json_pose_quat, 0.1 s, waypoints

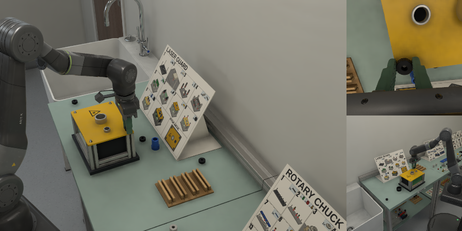R 539 -29 1024, 0 0 -100, 41 91 0, 25. Base. Camera -224 -1004 1923, 59 58 -57, 69 -72 -1
{"arm": {"position": [0.539, -0.029, 1.024], "rotation": [0.001, 0.208, 0.978, -0.001], "gripper": 0.025}, "base": [0.000, 0.000, 0.000]}

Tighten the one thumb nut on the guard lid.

{"arm": {"position": [0.539, -0.030, 1.024], "rotation": [0.000, 0.278, 0.961, -0.001], "gripper": 0.000}}
